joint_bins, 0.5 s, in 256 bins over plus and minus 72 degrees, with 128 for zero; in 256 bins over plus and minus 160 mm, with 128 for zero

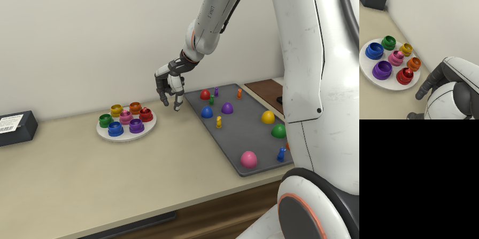R joints 25 29 101 43 31 -84, 688 -185 98, 1 0 -100, 98 17 1, 17, tips 21 40 177, 21 94 179, 9 61 105, -14 57 94, -30 55 84. Torso joints 494. Base. Camera 42 215 521, 70 -47 -55, -59 -81 -6

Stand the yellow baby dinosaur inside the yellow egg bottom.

150 122 138 132 141 99 31 128 128 128 128 128 128 128 128 128 128 128 128 128 128 128 128 128 128 128
